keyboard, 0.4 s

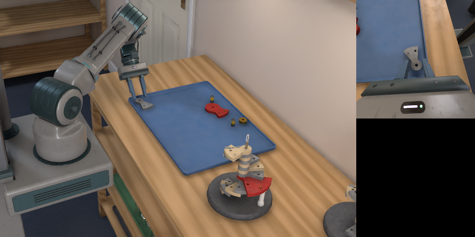R -116 985 1620, 28 77 -58, -90 0 -44, 35. Base. Camera 1024, 2 56 83, 100 -3 0

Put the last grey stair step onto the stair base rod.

> a1 f8
